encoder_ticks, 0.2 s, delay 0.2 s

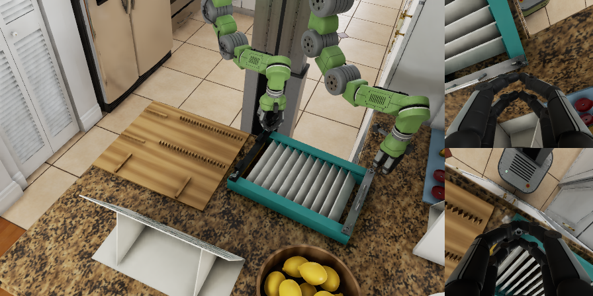R joints -53 -19 67 63 57 -144 -11, 315 119 88, 0 0 -100, -53 85 0, 0, tips 18 -7 147, 18 7 147, -18 7 147, -18 -7 147. L joints 51 -2 58 57 117 151 40, 366 546 118, 0 0 -100, -89 45 0, 0, tips 19 6 147, 18 -7 147, -18 -7 147, -18 7 147. Torso joints 848. Base. Camera 1360 385 1053, -64 -28 -72, -43 90 3
1439,1833,2810,2766,2697,407,1918,0,18,-7,147,18,7,147,-18,7,147,-18,-7,147,2623,2030,2712,2699,3379,3768,2502,0,19,6,147,18,-7,147,-18,-7,147,-18,7,147,848,0,0,2048

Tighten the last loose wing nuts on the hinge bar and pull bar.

1443,1797,2878,2700,2653,474,2240,0,18,26,123,18,-39,109,-18,-39,108,-18,39,109,2623,2028,2715,2700,3378,3770,2501,0,19,-27,124,18,36,112,-18,37,111,-18,-39,111,848,0,0,2048
